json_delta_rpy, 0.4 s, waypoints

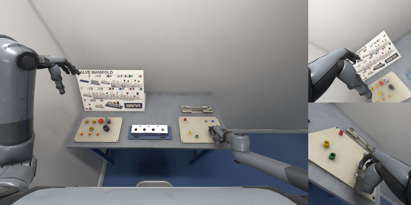R 420 -389 18, 0 0 -100, 100 0 0, 12, tips 18 26 107, 26 66 109, 6 44 74, -13 40 66. L 491 355 437, 0 0 -100, -100 0 0, 96, tips 17 13 122, 29 -106 123, 6 -107 125, -18 -107 121. Base. Head 0 52. Camera 126 0 752, 62 0 -78, 0 -100 0

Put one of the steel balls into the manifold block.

{"right": {"position": {"x": 0.0, "y": 0.2, "z": -16.1}, "rotation": {"roll": -0.1, "pitch": 0.0, "yaw": 0.0}, "grip": 0.08, "thumb": {"thumb_x": 0.0, "thumb_y": 3.5, "thumb_z": -1.5}, "index": {"index_x": -0.1, "index_y": -4.6, "index_z": -1.8}, "middle": {"middle_x": 0.0, "middle_y": 0.0, "middle_z": -1.8}, "ring": {"ring_x": 0.0, "ring_y": 0.0, "ring_z": -0.3}}, "left": {"position": {"x": 0.0, "y": 0.5, "z": 0.1}}, "head": {"pan": 0.1, "tilt": 0.0}}
